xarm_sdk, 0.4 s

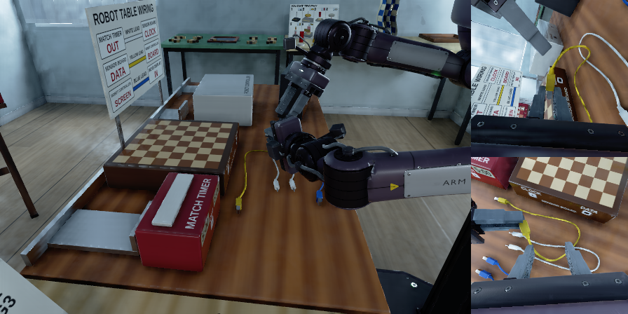R 435 -117 928, 45 22 -87, 43 -90 0, 49. L 467 -37 902, 43 -88 -23, -29 11 -95, 12. Base. Camera 459 613 1216, 12 -86 -50, -99 -14 -1
right.set_servo_cartesian([434.6, -117.0, 928.4, 179.9, -30.0, 25.8])
right.set_gripper_position(376)
left.set_servo_cartesian([466.9, -37.1, 902.2, -103.6, -11.9, -151.2])
left.set_gripper_position(92)
base.move(0.0, 0.0, 0.0)

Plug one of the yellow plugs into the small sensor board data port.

right.set_servo_cartesian([433.1, -114.9, 931.6, 180.0, -30.1, 27.4])
right.set_gripper_position(330)
left.set_servo_cartesian([465.4, -44.9, 902.9, -100.4, -9.8, -154.1])
left.set_gripper_position(0)
base.move(-0.1, 0.0, 0.0)
